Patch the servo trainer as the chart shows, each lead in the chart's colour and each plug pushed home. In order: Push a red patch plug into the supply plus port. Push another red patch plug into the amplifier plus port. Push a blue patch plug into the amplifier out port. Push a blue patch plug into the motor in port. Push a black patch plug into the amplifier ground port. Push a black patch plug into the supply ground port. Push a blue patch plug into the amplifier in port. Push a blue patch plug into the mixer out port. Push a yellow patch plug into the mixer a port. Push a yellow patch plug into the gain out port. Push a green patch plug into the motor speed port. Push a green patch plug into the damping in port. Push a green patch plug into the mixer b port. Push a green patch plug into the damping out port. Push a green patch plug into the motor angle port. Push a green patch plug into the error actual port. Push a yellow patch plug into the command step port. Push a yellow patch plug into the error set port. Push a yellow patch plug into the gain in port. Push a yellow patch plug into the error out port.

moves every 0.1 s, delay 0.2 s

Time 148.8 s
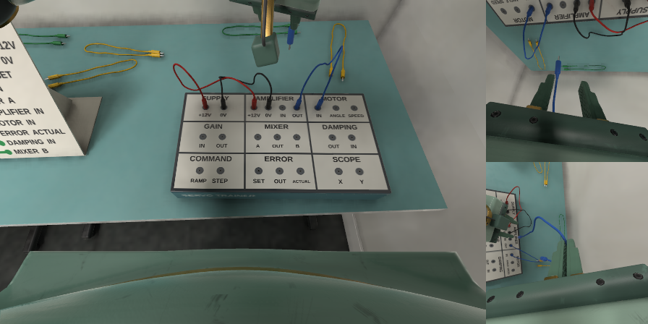C566 R526486353460576551482439577003e592487287 L515556339524580555407502537040e433528311 E500566

hold
hold
hold
hold
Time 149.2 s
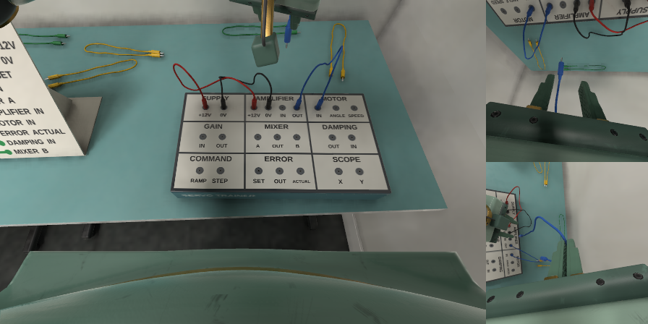C566 R526486353460576551482439577003e592487287 L515556339524580555407502537040e433528311 E500566

hold
hold
hold
hold
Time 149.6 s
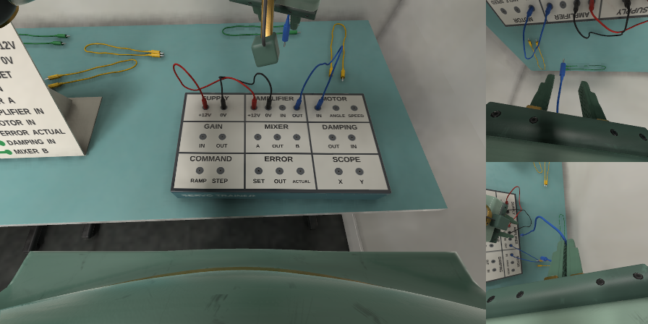C566 R526486353460576551482439577003e592487287 L515556339524580555407502537040e433528311 E500566

hold
hold
hold
hold
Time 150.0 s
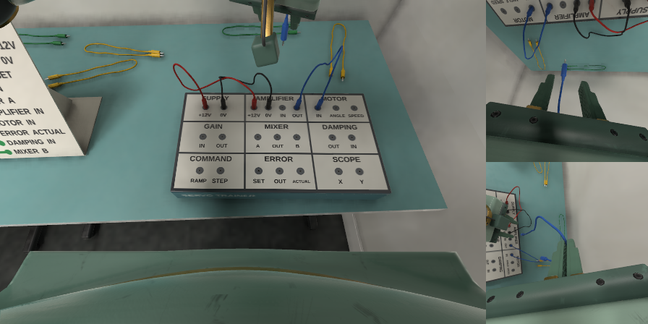C566 R526486353460576551482439577003e592487287 L515556339524580555407502537040e433528311 E500566

hold
hold
hold
hold
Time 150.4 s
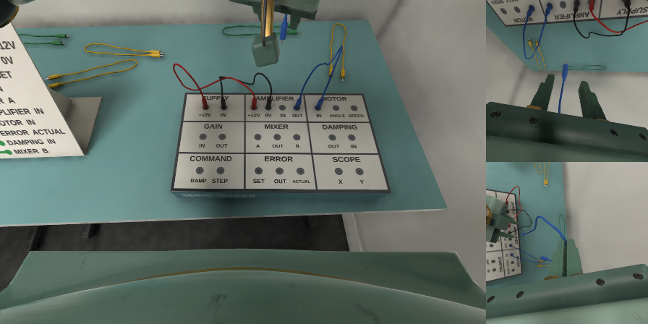C566 R526486353460576551482439577003e592487287 L515556339524580555407502537040e433528311 E500566

hold
hold
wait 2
L503511506
L506522513
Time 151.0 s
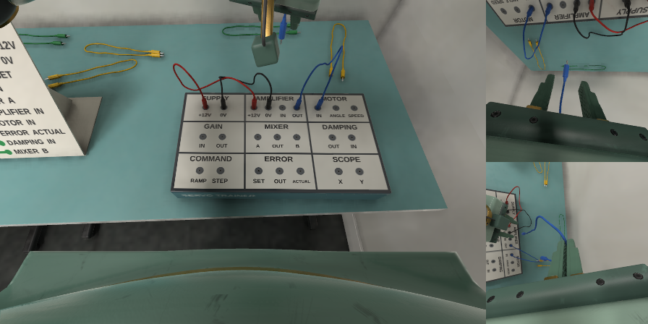C566 R526486353460576551482439577003e592487287 L515556339524580555407502537040e433528311 E500566

L508527518
L509523520
L508515518
L505507513
